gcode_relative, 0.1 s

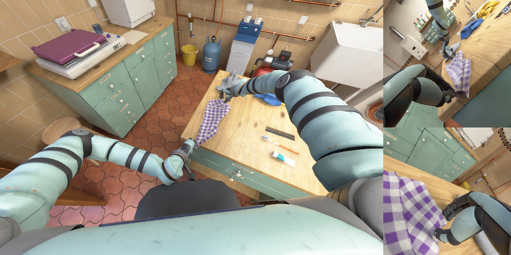R 652 -270 832, 3 1 -100, 95 30 3, 27, tips 12 21 103, 18 62 105, 4 60 105. L 341 -39 860, 36 -21 -91, -78 46 -42, 0, tips 14 -42 102, 16 -46 105, 4 -37 101. Base. Head -6 54. Camera 96 -7 1425, 53 -6 -85, -10 -100 1

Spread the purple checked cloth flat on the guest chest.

T1 G91 G1 X0.0 Y0.0 Z0.0 A0.0 B0.0 C0.0 S23.6
T1 M100 (thumb) 1.1 7.6 -1.1
T1 M100 (index) 0.0 -1.8 -1.2
T1 M100 (middle) 0.0 1.1 -1.0
